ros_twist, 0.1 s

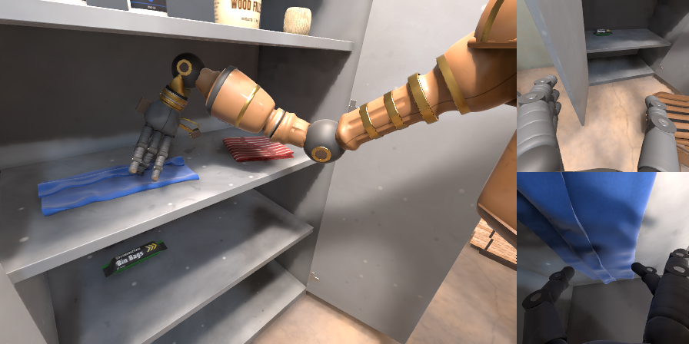R 729 -383 820, 48 26 -84, -49 87 -1, 87, tips 0 -53 145, 23 98 133, 0 51 147, -23 98 133. L 404 342 642, 42 -80 -42, -89 -46 -1, 126, tips 0 76 145, 23 -74 147, 0 -74 147, -23 -74 147. Camera 435 137 1074, 2 -89 -46, -100 -5 7

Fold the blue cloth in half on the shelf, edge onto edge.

right_twist: {linear: {x: -0.164, y: -0.068, z: -0.020}, angular: {x: -0.01, y: 0.06, z: 0.05}}
right_gripper: {position: 0.069}
right_thumb: {thumb_x: 0.000, thumb_y: 0.000, thumb_z: 0.000}
right_index: {index_x: 0.000, index_y: 0.000, index_z: 0.000}
right_middle: {middle_x: 0.000, middle_y: -0.019, middle_z: 0.001}
right_ring: {ring_x: 0.000, ring_y: 0.000, ring_z: 0.000}
left_twist: {linear: {x: 0.000, y: 0.000, z: 0.000}, angular: {x: 0.00, y: 0.00, z: 0.00}}
left_gripper: {position: 0.126}
left_thumb: {thumb_x: 0.000, thumb_y: 0.000, thumb_z: 0.000}
left_index: {index_x: 0.000, index_y: 0.000, index_z: 0.000}
left_middle: {middle_x: 0.000, middle_y: 0.000, middle_z: 0.000}
left_ring: {ring_x: 0.000, ring_y: 0.000, ring_z: 0.000}
